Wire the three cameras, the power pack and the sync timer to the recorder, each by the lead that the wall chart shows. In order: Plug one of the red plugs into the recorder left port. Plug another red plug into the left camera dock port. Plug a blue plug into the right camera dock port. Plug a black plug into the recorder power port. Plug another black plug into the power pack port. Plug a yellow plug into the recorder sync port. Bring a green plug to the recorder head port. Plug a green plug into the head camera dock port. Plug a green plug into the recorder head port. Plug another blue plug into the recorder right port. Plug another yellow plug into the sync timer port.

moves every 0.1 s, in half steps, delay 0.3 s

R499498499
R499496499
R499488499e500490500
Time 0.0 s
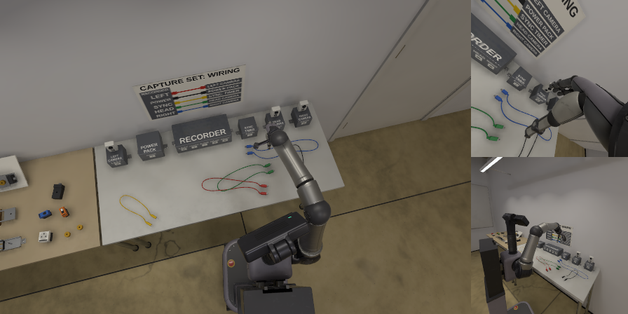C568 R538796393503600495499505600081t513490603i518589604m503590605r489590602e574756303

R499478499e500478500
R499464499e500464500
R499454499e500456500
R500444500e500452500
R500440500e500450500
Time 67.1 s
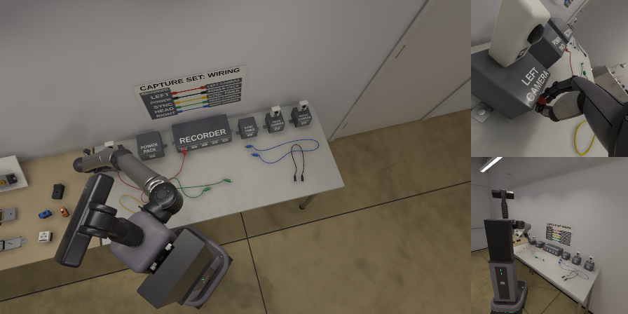C568 R352862383497600507599502514015t516526605i521553605m507553605r492536547e392784360

Rt498495500
Rt498497500m498502500r500499505
Rt498499500r500499504
R501494499r500499504
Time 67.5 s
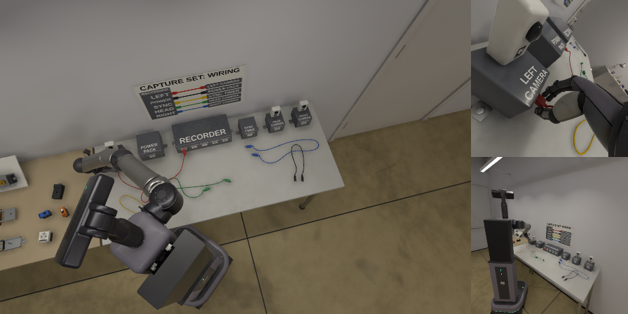C568 R352863383497600506599502514025t515521605i521558605m507558605r492535550e392784360

R500482500
R500464500
R501448484
R508438463
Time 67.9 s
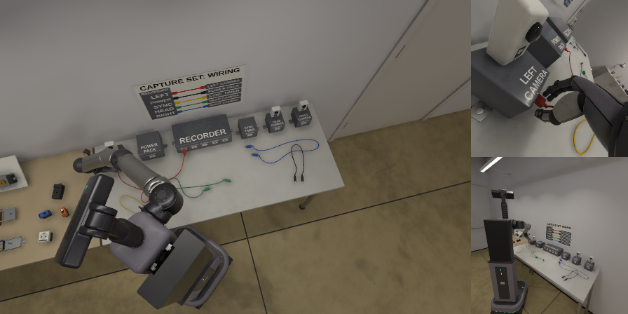C568 R352862383497600506599502514027t513520605i520559605m506559605r492534555e392783360

R515438432
R522446408499500501500
R522460408
R521472423
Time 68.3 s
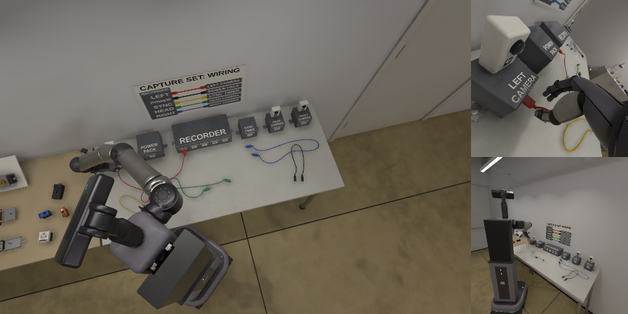C568 R353852378497600507599502514027t513520605i520559605m506559605r492534555e394775365

R513484452
hold
R501498493
hold
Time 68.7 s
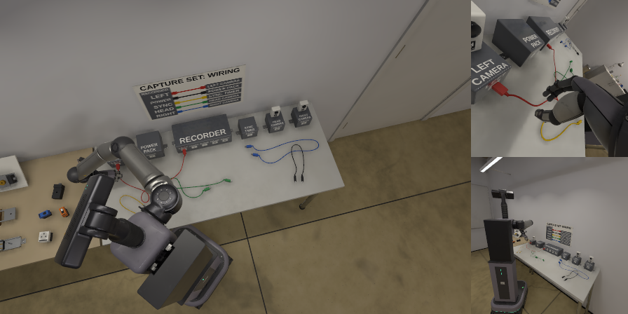C568 R357847365496600506599503514027t513520605i520559605m506559605r492534555e396769367

hold
B499499500
B496496500
B491492500
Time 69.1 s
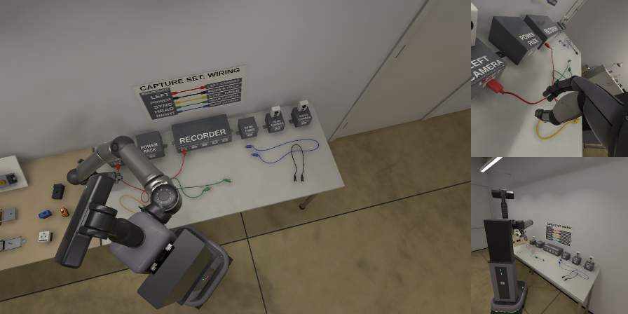C568 R357846364496600506599503514027t513520605i520559605m506559605r492534555e396769367

B486487500
B481482501
B476477501
B472474500
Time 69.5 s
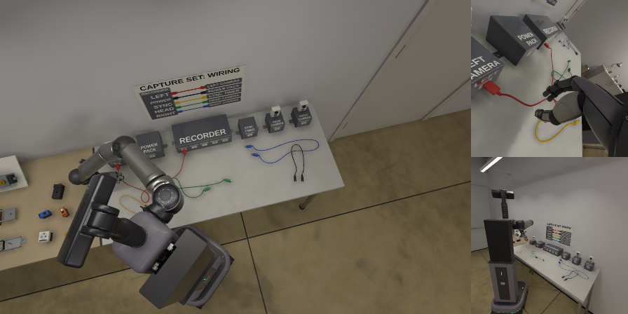C568 R361847364497600506599503514027t513520605i520559605m506559605r492534555e400769368

B468470500
B464466501
B460463501
B457460501
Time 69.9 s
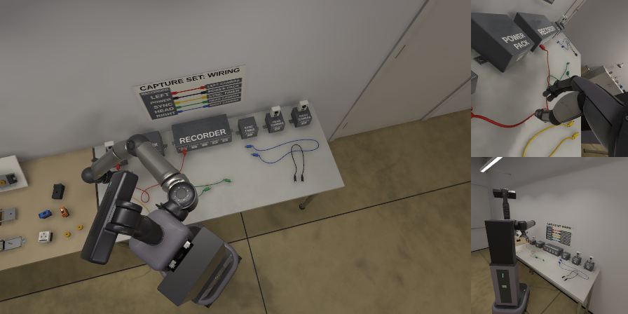C568 R377847367496600506599503514027t513520605i520559605m506559605r492534555e416769370

B454457501
B451455501
B449453501
B447451501
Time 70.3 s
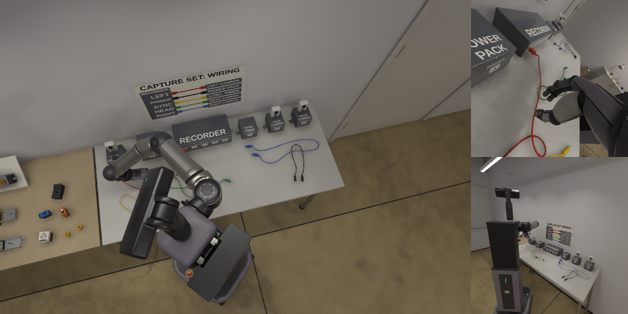C568 R401847370496600506599503514027t513520605i520559605m506559605r492534555e439769373

B446449501
B445449501
B445448501
B445448501
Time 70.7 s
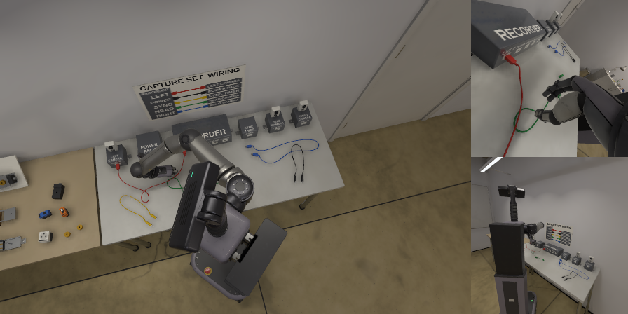C568 R430847373496600506599503515027t513520605i520559605m506559605r492534555e469769377

B445449501
B446450501
B447451501
B449452501
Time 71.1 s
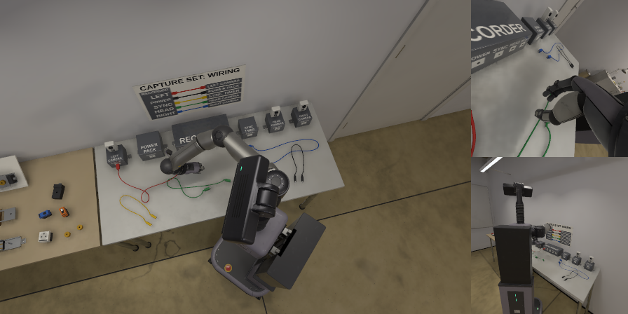C568 R462847378496600506599503515027t513520605i520559605m506559605r492534555e500769382

B451454501
B454457501
B456459500
B459462500
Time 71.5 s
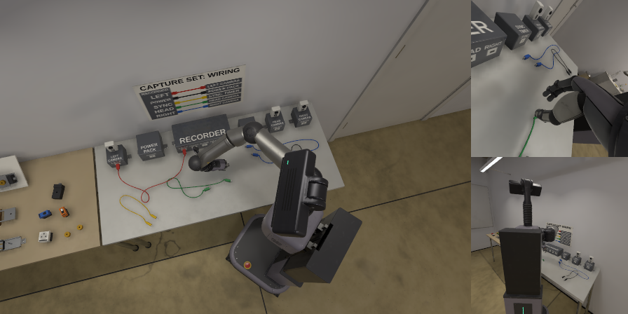C568 R491846382496600506599503515027t513520605i520559605m506559605r492534555e529769386

B463466501
B468470501
B472473501
B476477500
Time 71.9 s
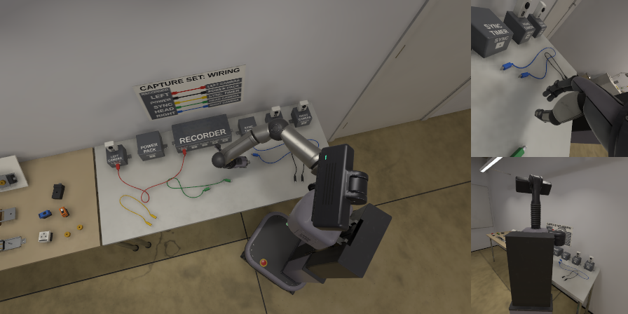C568 R514846385496600506599503515027t513520605i520559605m506559605r492534555e553769389

B480482500
B485486500
B490490501
B495495500
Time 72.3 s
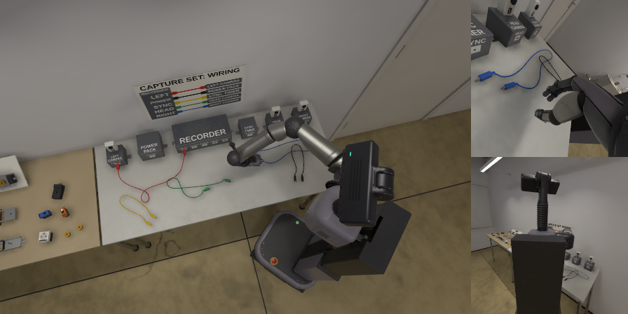C568 R528846387496600506599503515027t513520605i520559605m506559605r492534555e567769391

hold
hold
hold
hold
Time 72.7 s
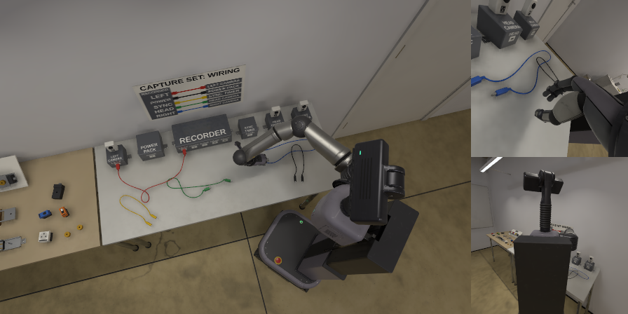C568 R532846388496600506599503515027t513520605i520559605m506559605r492534555e570769392

R501498501500498500500t500502500i500499500
R499502513504482501500t500504499
R495506528506464503500t501510498i499496499m500496499r500500499
R495508543509444505500t500503500i500499500m500499500r499500500
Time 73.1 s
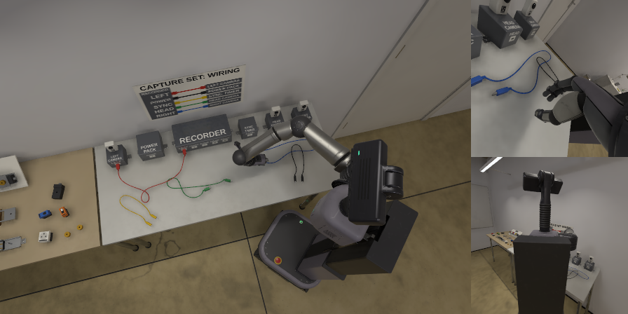C568 R532847388496600506599503516026t513520605i520559605m506559605r492534555e570769392

R498508551510432507500t500507498i499496499m500497499r500500499
R498510554512424508500t499496501i500500501m500500501r500500501
R497512552510420510500
R495514551510420510500
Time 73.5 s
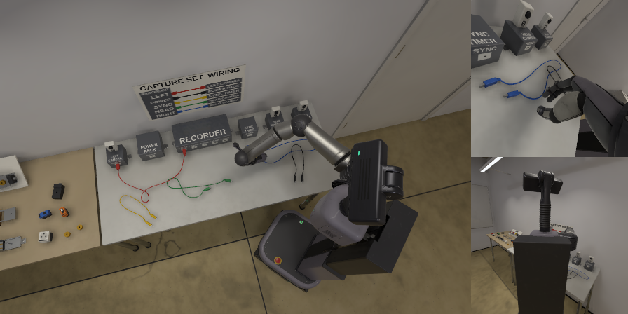C568 R530848394492599508590504543017t513527604i520556605m506557604r491534555e572767393

R495516551509420511500
R496518554507422513500
R494524555505422513500
R493530557503422514500
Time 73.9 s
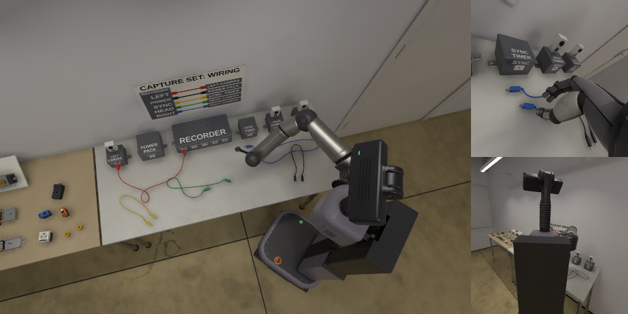C568 R529850402481598508559505581021t512523605i520556606m506557605r492534556e577762397

R493538557502426513500
R494542552502444510500
R497544544502462507500
R496530527e514528508
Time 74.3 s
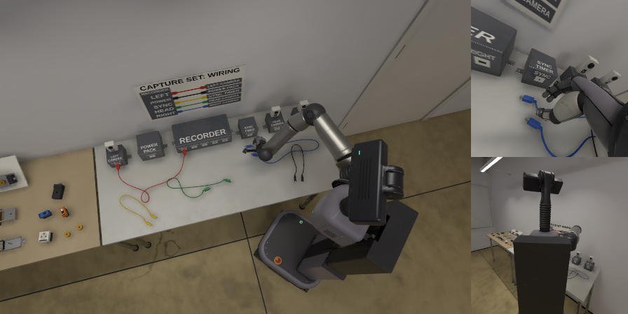C568 R528855410472596498515506599021t512523605i520556606m506557605r492534556e585761402

hold
R499502501
R501498499500500500500
hold
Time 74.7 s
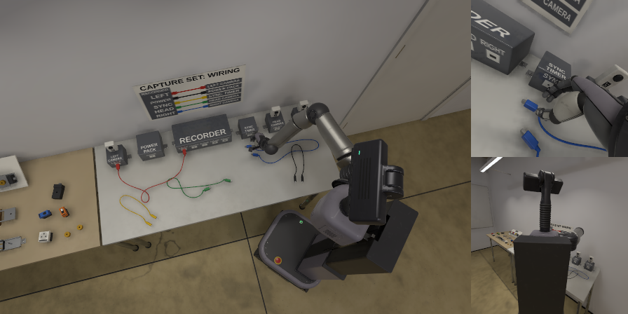C568 R527861416470595494498506600021t512523605i520556606m506557605r492534556e588765404

hold
R491512497500498500500
R483524495500496500500
R483536495500494500500
R490538496
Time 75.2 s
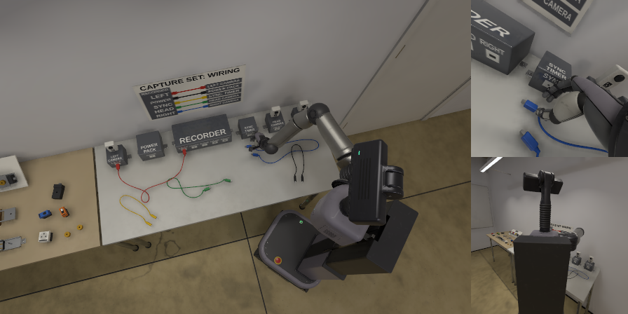C568 R527861416470595494498506600021t512523605i520556606m506557605r492534556e588766404

R497530500
R500520500
R500510497
R500504497
